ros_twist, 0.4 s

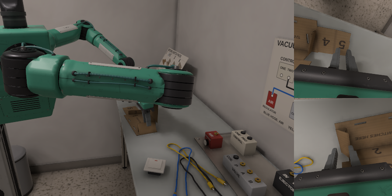R 516 -79 59, 15 0 -99, 8 100 1, 29. L 541 218 56, 6 -1 -100, 9 100 -1, 16. Base. Camera 117 -922 541, 40 84 -36, 91 -42 1

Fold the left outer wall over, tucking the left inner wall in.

right_twist: {linear: {x: 0.000, y: 0.001, z: 0.000}, angular: {x: 0.00, y: 0.00, z: 0.00}}
right_gripper: {position: 0.029}
left_twist: {linear: {x: 0.010, y: 0.088, z: -0.002}, angular: {x: 0.01, y: 0.12, z: 0.00}}
left_gripper: {position: 0.016}
cmd_vel: {linear: {x: 0.000, y: 0.000}, angular: {z: 0.000}}
